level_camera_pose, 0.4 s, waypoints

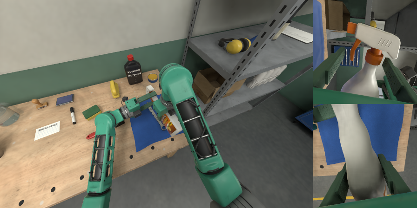R 42 445 239, -4 100 8, 85 -1 53, 55. L -14 429 328, 85 0 52, 8 -99 -14, 84. Base. Camera 607, 0 82 57, 100 0 0
R510611310496600508585499553055 L497607332585500552508401486084 B500500500

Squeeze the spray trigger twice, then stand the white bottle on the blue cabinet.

R510610310496600508585499553046 L500607334585500552508401486060
